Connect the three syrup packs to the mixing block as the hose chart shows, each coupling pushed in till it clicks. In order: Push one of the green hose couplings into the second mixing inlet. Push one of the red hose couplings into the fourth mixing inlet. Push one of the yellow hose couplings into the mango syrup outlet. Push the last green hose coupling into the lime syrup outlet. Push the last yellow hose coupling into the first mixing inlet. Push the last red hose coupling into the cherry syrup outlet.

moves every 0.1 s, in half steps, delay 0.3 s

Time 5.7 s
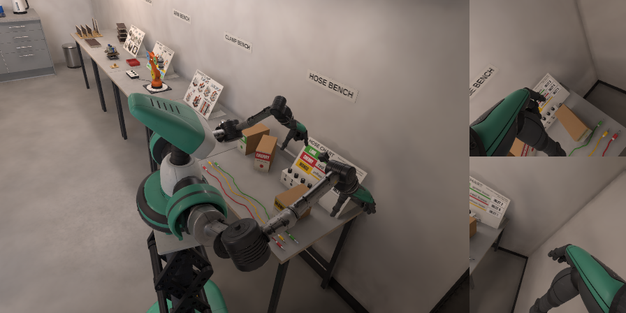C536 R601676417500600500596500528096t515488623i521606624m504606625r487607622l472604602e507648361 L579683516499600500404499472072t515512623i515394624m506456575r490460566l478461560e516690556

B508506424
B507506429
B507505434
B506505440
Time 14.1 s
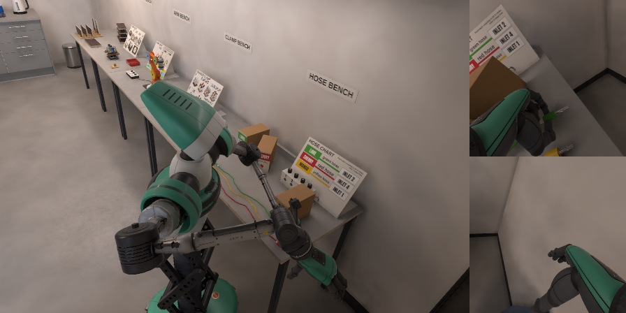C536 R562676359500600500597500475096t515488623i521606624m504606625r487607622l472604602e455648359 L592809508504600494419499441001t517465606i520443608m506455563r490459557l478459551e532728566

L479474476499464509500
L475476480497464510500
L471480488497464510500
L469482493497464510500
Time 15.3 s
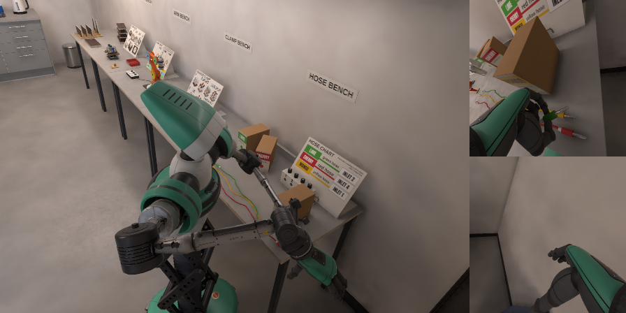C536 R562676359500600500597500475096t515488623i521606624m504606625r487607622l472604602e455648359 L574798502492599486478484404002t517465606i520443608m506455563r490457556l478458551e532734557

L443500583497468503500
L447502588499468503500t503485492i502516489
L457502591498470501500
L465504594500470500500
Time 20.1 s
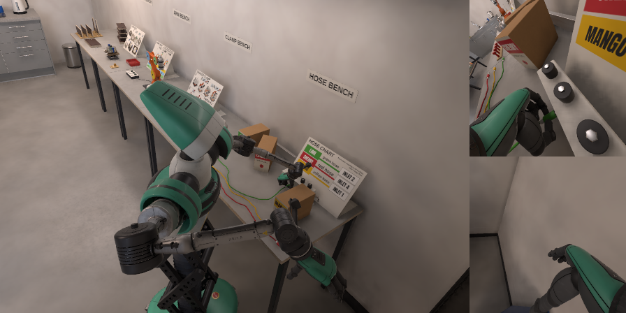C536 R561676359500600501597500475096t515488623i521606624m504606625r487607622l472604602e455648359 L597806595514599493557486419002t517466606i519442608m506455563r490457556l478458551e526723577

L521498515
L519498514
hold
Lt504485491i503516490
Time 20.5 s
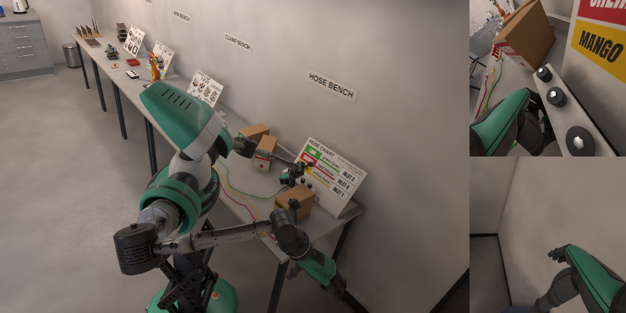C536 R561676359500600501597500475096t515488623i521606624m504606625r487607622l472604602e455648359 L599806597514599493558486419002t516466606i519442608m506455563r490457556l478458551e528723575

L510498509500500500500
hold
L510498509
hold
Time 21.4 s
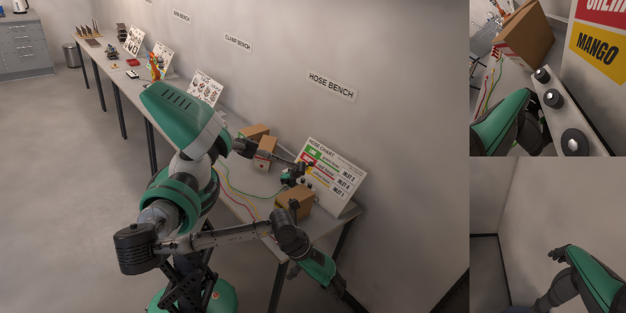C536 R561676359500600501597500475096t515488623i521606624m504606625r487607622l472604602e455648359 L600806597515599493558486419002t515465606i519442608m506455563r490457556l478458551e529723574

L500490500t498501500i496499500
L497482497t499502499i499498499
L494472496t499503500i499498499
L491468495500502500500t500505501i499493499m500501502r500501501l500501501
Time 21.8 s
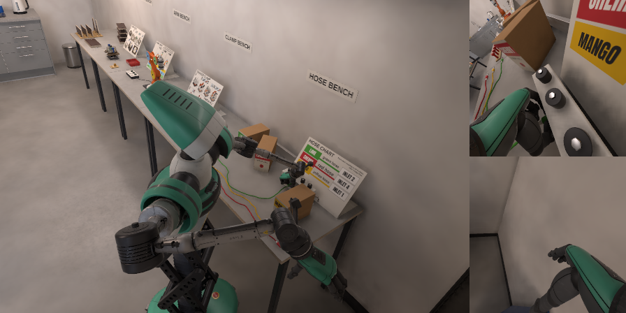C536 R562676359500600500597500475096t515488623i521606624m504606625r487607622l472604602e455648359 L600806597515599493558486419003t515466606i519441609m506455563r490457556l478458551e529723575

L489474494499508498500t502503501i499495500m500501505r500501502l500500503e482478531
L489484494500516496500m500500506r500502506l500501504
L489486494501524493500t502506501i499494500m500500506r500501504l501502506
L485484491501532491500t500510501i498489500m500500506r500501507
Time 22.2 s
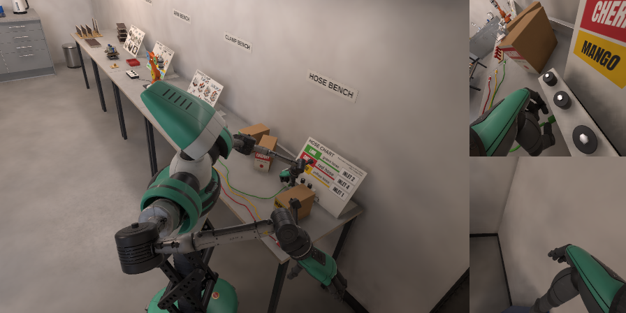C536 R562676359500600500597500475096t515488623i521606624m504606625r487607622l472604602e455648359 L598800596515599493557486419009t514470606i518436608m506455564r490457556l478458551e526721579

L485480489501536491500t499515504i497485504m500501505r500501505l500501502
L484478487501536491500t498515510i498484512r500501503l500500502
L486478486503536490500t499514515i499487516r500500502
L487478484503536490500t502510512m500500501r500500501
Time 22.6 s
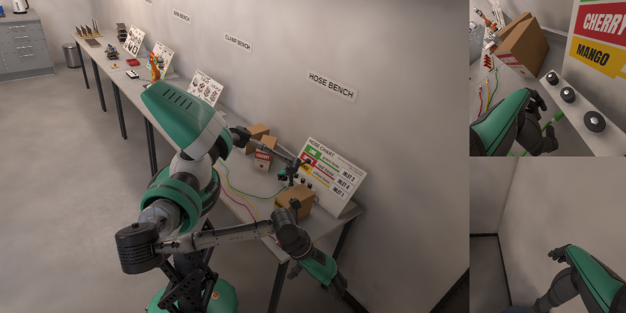C536 R562676359500600501597500475096t515488623i521606624m504606625r487607622l472604602e455648359 L596797594519598491539484409022t516478608i517427608m506456572r490459563l479460557e520715586

L488478481501536491500t501506507
L488480481501536491500t502502502i500498501l501501501
L490482480501536491500t501501501
L492484480501536491500
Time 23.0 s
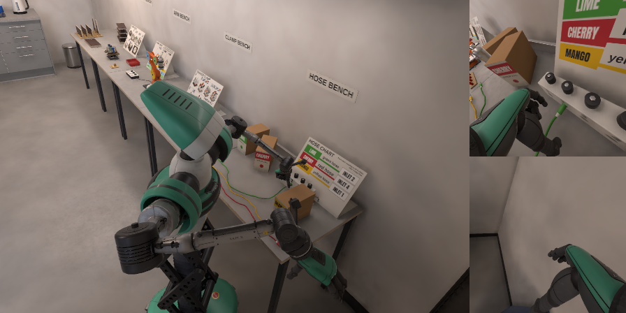C536 R562676359500600501597500475096t515488623i521606624m504606625r487607622l472604602e455648359 L593792590523596487510484402047t516496624i515411625m506456574r490460566l478460559e512702595

L495486476501536491500t498501500
L497490475502536488500
L500494474502534488500
L500498474501534491500
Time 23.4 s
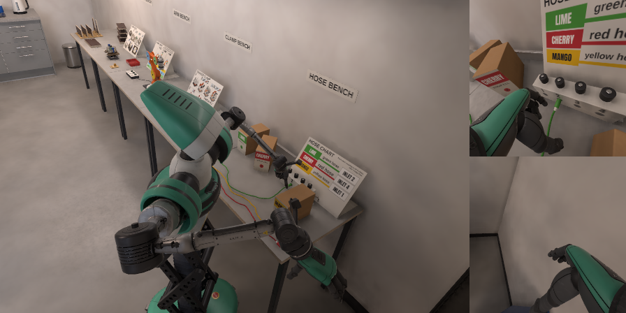C536 R562676359500600500597500475096t515488623i521606624m504606625r487607622l472604602e455648359 L591789586525595482486485402049t517497625i515409625m506456574r490460566l479461560e510694597

L502504473501536491500
L504510473503536490500
L505516470503536490500
L505524470500536489500
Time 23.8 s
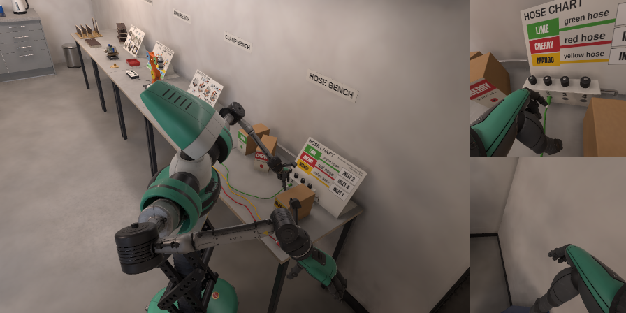C536 R562676359500600500597500475096t515488623i521606624m504606625r487607622l472604602e455648359 L591788580526594477461488409049t515497625i515409625m506456574r490460566l479461560e509688598

L505532470500536489500
L505542470503534490500
L503550471503532490500
L502554473501528491500
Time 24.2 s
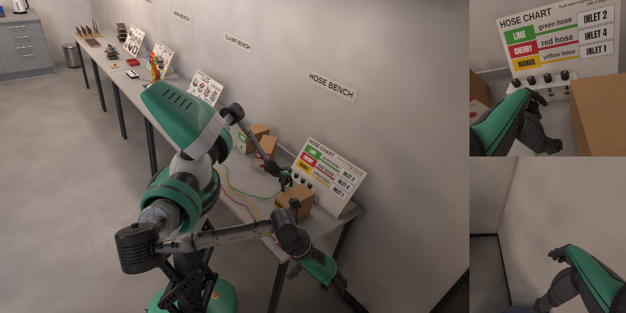C536 R562676359500600500597500475096t515488623i521606624m504606625r487607622l472604602e455648359 L592792574526592471437493422049t515497625i515409625m506456574r490460566l479461560e509689598

L502548478500522494500
L500536485500514496500
L501520493501508497500
hold
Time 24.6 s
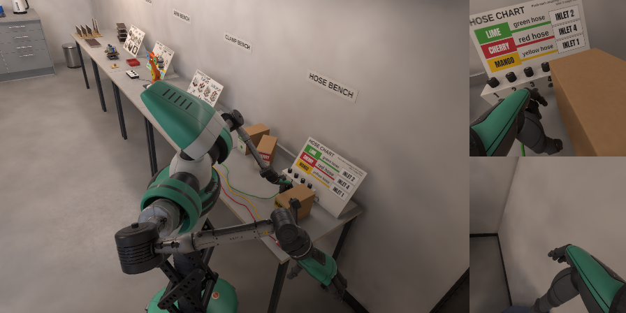C536 R562676359500600500597500475096t515488623i521606624m504606625r487607622l472604602e455648359 L593803568524591466421498438049t515497625i515409625m506456574r490460566l479461560e508698597

hold
hold
L504498494
L510498487
L512498482
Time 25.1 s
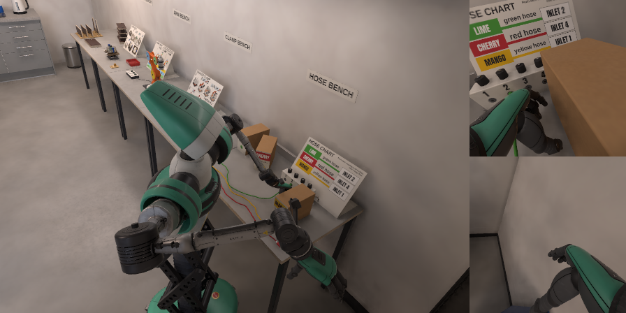C536 R562676359500600500597500475096t515488623i521606624m504606625r487607622l472604602e455648359 L593806566524591465418500443049t515497625i515409625m506456574r490460566l479461560e508703596

L510498483
L515498483499504498500
L519498484499510498500
L520500481500514500500i501500500
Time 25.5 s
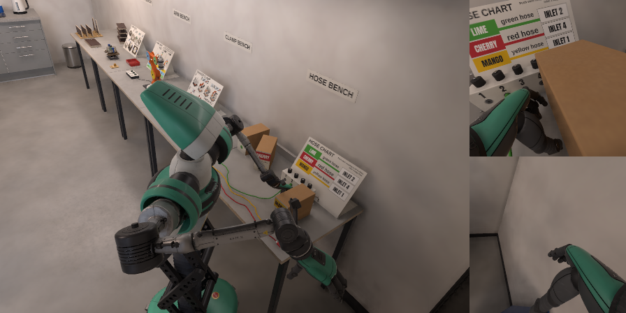C536 R562676359500600500597500475096t515488623i521606624m504606625r487607622l472604602e455648359 L595806564524591465418500442049t515497625i515409625m506456574r490460566l479461560e509705596

L523500478498516501500
L526500474498516501500t503498500i504499501
L527500472497518499500i505500501
L526500468497520499500t504498500i505499501
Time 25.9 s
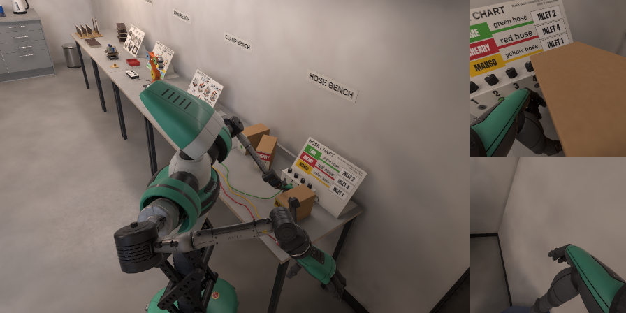C536 R561676360500600500597500475096t515488623i521606624m504606625r487607622l472604602e455648359 L597806562522591465415500447050t513498624i512410625m506456574r490460566l479461560e509707595

L522500469497520499500t505497501i506499501
L518498471497518499500t506498501i506500501
L517498472497516499500
L516498474499514498500t506498500
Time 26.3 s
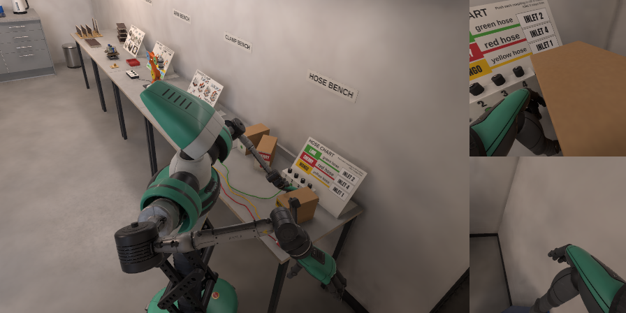C536 R562676360500600500597500475096t515488623i521606624m504606625r487607622l472604602e455648359 L602806558517591462409500459050t512498624i513408625m506456574r490460566l479461560e512709593

L514498475499512498500t503496500i502503500
L509498479497508499500t502491501i501508501m500500498r500500498l500499498
L506498483t502487500i501512500m500500497r500500497l501500497
Lt503491501i502510501m500500497
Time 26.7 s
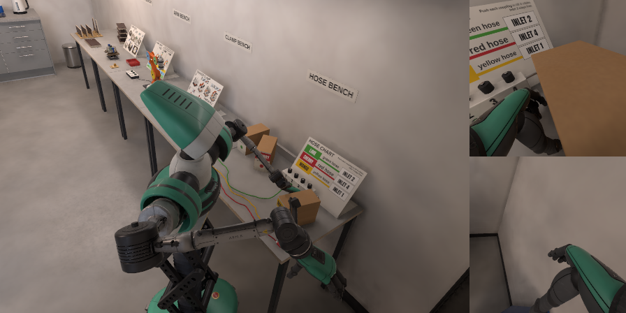C536 R562676360500600500597500475096t515488623i521606624m504606625r487607622l472604602e455648359 L604806556514591461406500466050t514497624i515408626m506456574r490460566l479461560e514709592

Lt503497500i502506500m500500497r500500497l501500497
L498498490t504502500i502500500m500500497r500500497
L483492500500500500500t504504500i502499500m500500497
L461482511503498501500t504501499i502502500r499499499l499499499
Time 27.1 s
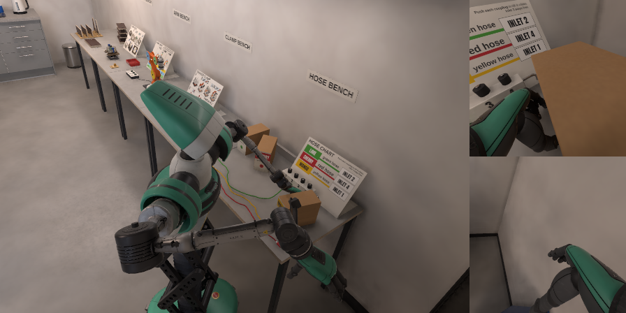C536 R562676360500600500597500475096t515488623i521606624m504606625r487607622l472604602e455648359 L605806554514591460405500468039t512489625i513414626m506456571r490460563l479461557e515710592

L433472527508492503500t503490498i502513500
L414466533510490503500t502477496i502523498m500500499r500499499l500499499
L400470514509490501500t502474495i502526496m500500497r500499498l500499498
L396476493507490501500t499513497i499490492m500500506r500501505l501501505
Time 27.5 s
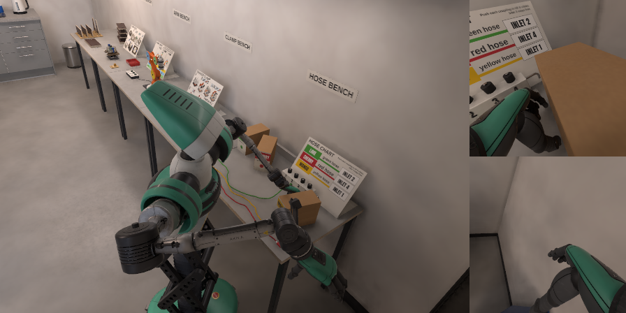C536 R562676359500600501597500475096t515488623i521606624m504606625r487607622l472604602e455648359 L600804556514591462406500466040t515491624i515414625m506456568r490460561l479460555e512707594

L394482478509490501500t499517492i499486485r500501506
L396486471509490501500t499513486i499488486m500500507
L399488459509488501500t501498487i501503491
L407490445511488500500t501490492i501509497
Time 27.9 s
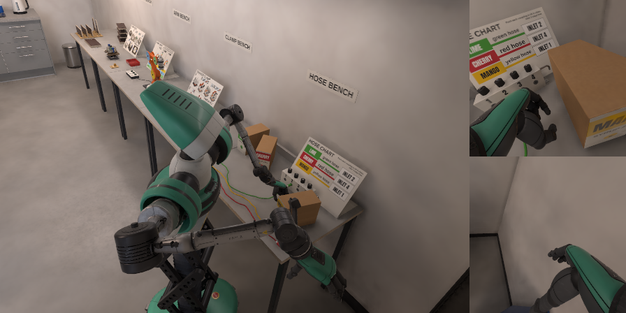C536 R561676360500600500597500475096t515488623i521606624m504606625r487607622l472604602e455648359 L579798558516594469409502459021t516479621i516429620m506457570r490460563l479460556e508691599

L424494425513488499500t501490497i501506499
L443500407511488500500t500496500i500505500
L466506395511488500500i500503500e492626480
L486508391510490498500t500501500
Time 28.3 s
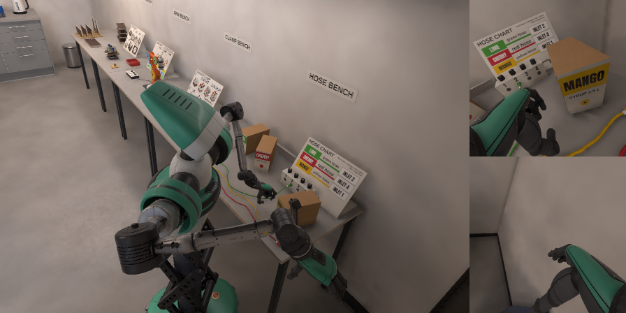C536 R562676359500600500597500475096t515488623i521606624m504606625r487607622l472604602e455648359 L560795549519596478413506452022t517480607i517429608m506456574r490460566l479461559e508686599

L507514389508492499500t500499500
L522522394506492500500t500498499i500502499
L543528403504494499500t501492498i502508497m500500498r500500498l500500498
L556532415t501498500i500501500m499500500r500500501l500501500
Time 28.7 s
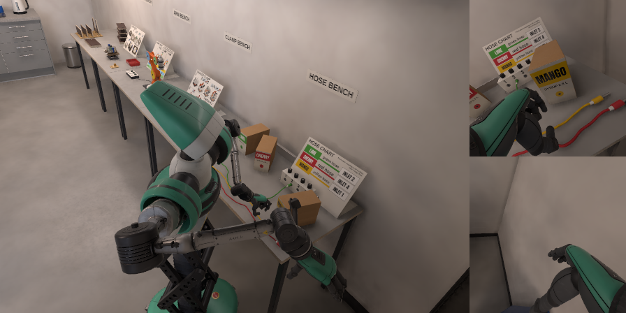C536 R562676359500600500597500475096t515488623i521606624m504606625r487607622l472604602e455648359 L554796527521597487417511446017t517477607i517432608m506456574r490460566l479461559e506710595

L561532426501498497500t500498500i500501500m499500500r500499500e528564424
L557530438t500501501i499496502m500500501r500500501l500500501
L544522454
L530516468500498500500t500501500
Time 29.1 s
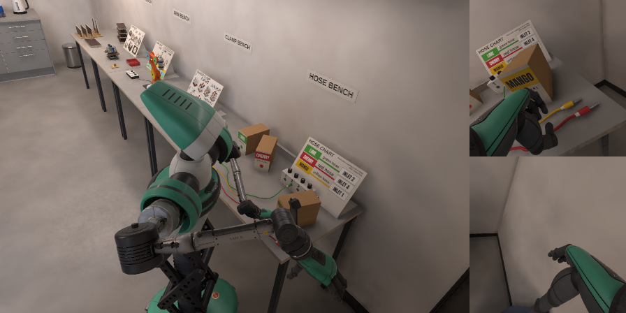C536 R562676359500600500597500475096t515488623i521606624m504606625r487607622l472604602e455648359 L563803508522597490419513443011t517472606i518436607m506457574r490460566l479461559e507734579

L516508485
L505502496
hold
hold
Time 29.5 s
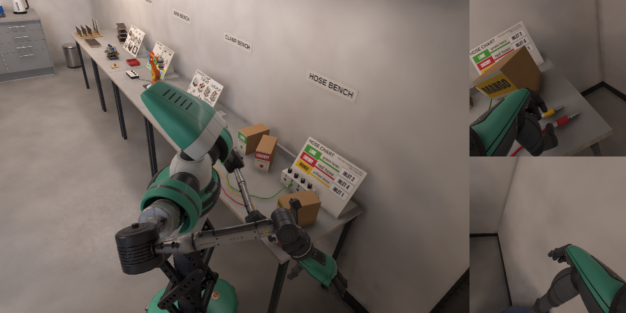C536 R562676359500600500597500475096t515488623i521606624m504606625r487607622l472604602e455648359 L572807499523597491420514442013t517473606i517433608m506457574r490460566l479461559e512742567

hold
hold
hold
L499502503
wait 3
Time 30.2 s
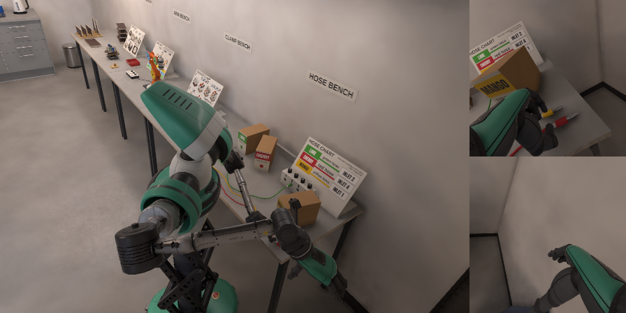C536 R562676359500600500597500475096t515488623i521606624m504606625r487607622l472604602e455648359 L572807499523597491420514442013t517473606i517433608m506457574r490460566l479461559e512742566

L504510490500502500500
L508522482
L508528482
L506526487
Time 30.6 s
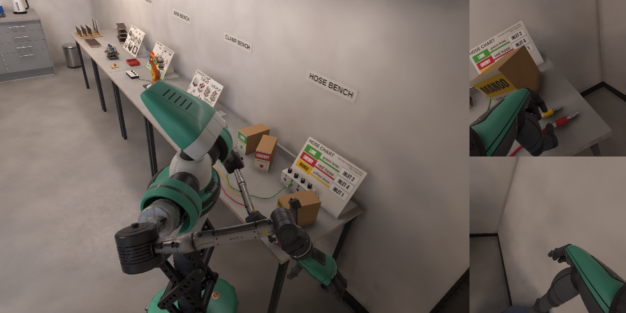C536 R562676359500600500597500475096t515488623i521606624m504606625r487607622l472604602e455648359 L572808498523597491420514442013t517473606i517433608m506457574r490460566l479461559e512743566

L503524492499502498500
L503520497
L500514500
hold
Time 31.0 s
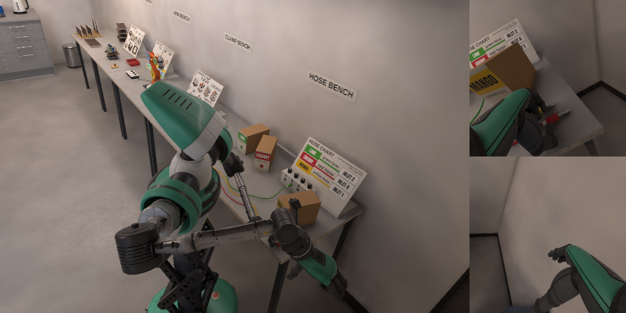C536 R562676359500600500597500475096t515488623i521606624m504606625r487607622l472604602e455648359 L574813495523597491419514442013t517473606i517433608m506457574r490460566l479461559e512745562

hold
Lt500498501i500503500
Lt500496501i500505500
L500500500i500505500
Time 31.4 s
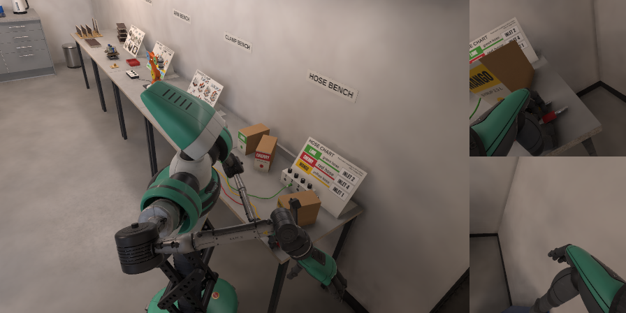C536 R562676359500600500597500475096t515488623i521606624m504606625r487607622l472604602e455648359 L574816495524597491419514443013t517473606i517433608m506457574r490460566l479461559e512746561

Lt500496500i501506500
Li501506500
Lt500498500i501506500
Lt500500499i500501499
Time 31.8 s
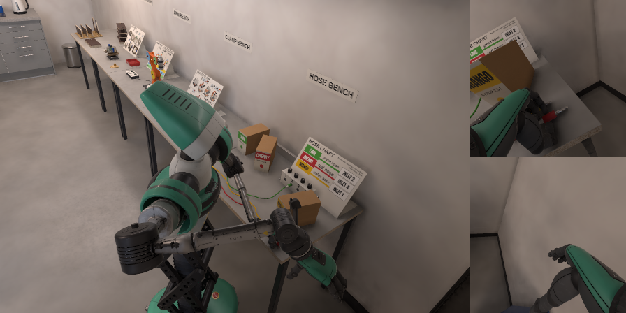C536 R562676359500600500597500475096t515488623i521606624m504606625r487607622l472604602e455648359 L574816495523597491419514443007t517470607i518438608m506457574r490460566l479461559e512746561

Lt501496497i501506496m500500499r500500499l500500499
Lt501489494i502511493m500500497r500500497l500500497
Lt502484492i503515491l501500497
Lt502486493m500500497r500500497
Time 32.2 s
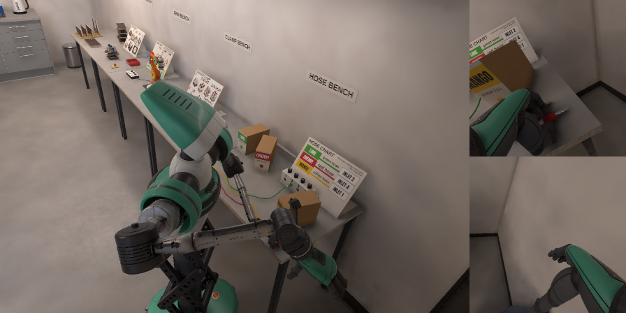C536 R562676359500600500597500475096t515488623i521606624m504606625r487607622l472604602e455648359 L574816495523597491419514443004t517469607i518442608m506457574r490460566l479461559e512746561

Lt502484492i504516491m500500497r500500497l501499498
L500498500m500500497l501500498
L500490500m500500497r500500497l500500498
L500480500m500500497r500500497l500500498
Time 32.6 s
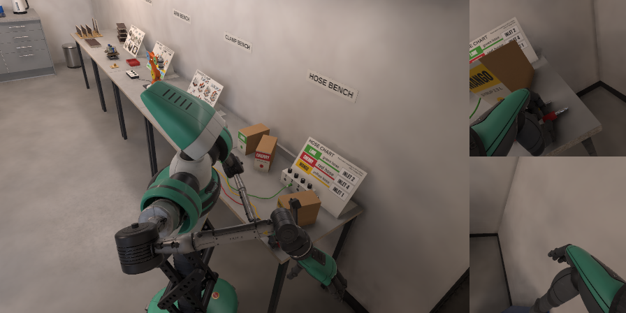C536 R562676359500600500597500475096t515488623i521606624m504606625r487607622l472604602e455648359 L574816495523597491419514443001t518466606i519443607m506457571r490460563l479461556e512746561

L500468500e511490511
L501462502m500500497r500499497l500499498
L503474501
L500490500
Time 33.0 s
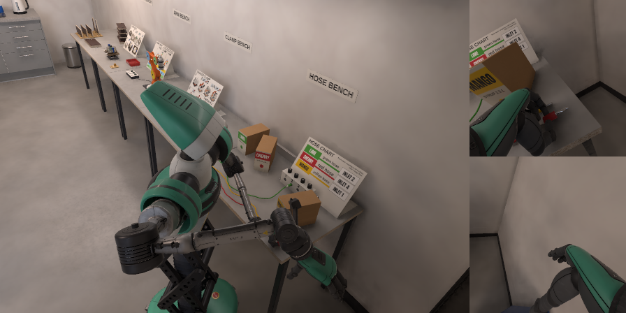C536 R562676359500600500597500475096t515488623i521606624m504606625r487607622l472604602e455648359 L574813495524597490419514443001t518466606i518443608m506456567r490460559l479460554e512745562

Lm500499498r499499499l500499499
hold
L500498500499498503500
L495484504496492506500i504516489r500498499
L489466509492486507500
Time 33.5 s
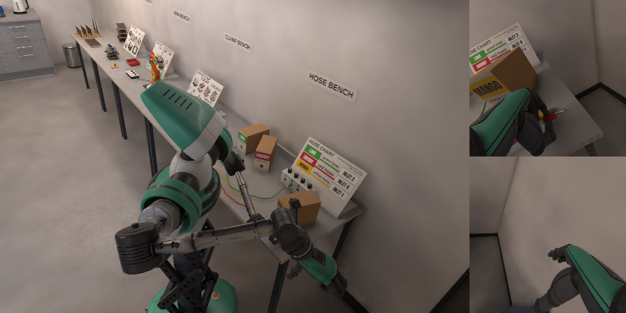C536 R562676359500600500597500475096t515488623i521606624m504606625r487607622l472604602e455648359 L574808495524597491419514443001t518466606i518443608m506456564r490459557l479459552e514744563

L483448516489478511500
L480436519489470515500
L478428520488468518500
L479430522485468517500e499490513
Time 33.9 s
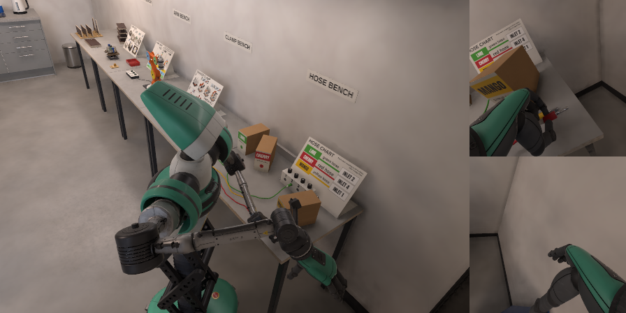C536 R562676359500600500597500475096t515488623i521606624m504606625r487607622l472604602e455648359 L573805496521597489422510438002t518466606i518443608m506455563r490457556l478459551e513743564

L482432529484468515500
L486434536484468515500
L490440545483468516500
L496444553482468514500
